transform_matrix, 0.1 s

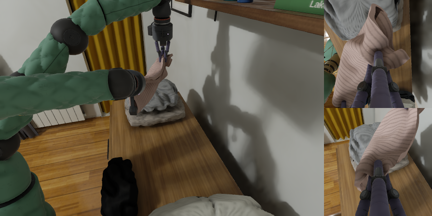R 241 612 339, -41 79 -45, 63 60 49, 9. L 236 795 373, -6 8 -100, 49 87 4, 11. Camera 632 164 645, -44 67 -59, 85 53 -3
right matrix: -0.660 0.632 -0.406 0.241 0.090 0.602 0.793 0.612 0.746 0.487 -0.454 0.339; gripper: 0.009
left matrix: -0.867 0.495 -0.059 0.236 0.490 0.868 0.076 0.795 0.089 0.037 -0.995 0.373; gripper: 0.011

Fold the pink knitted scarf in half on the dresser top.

right matrix: -0.622 0.677 -0.393 0.262 0.246 0.646 0.723 0.572 0.743 0.353 -0.568 0.363; gripper: 0.006
left matrix: -0.808 0.589 -0.029 0.274 0.587 0.807 0.064 0.753 0.062 0.035 -0.997 0.394; gripper: 0.007
